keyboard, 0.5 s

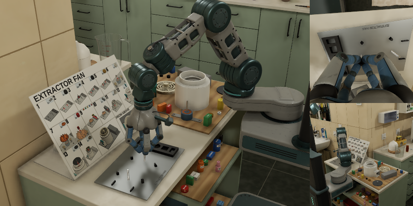R -45 734 1047, 0 100 0, -98 0 -18, 12, tips 0 -15 157, 15 0 157, 0 16 157, -16 0 157. Base. Camera 797, -1 47 88, 100 1 0

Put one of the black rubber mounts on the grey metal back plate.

> d3 r4 w1 x11 index 0 1 0 ring 0 1 0
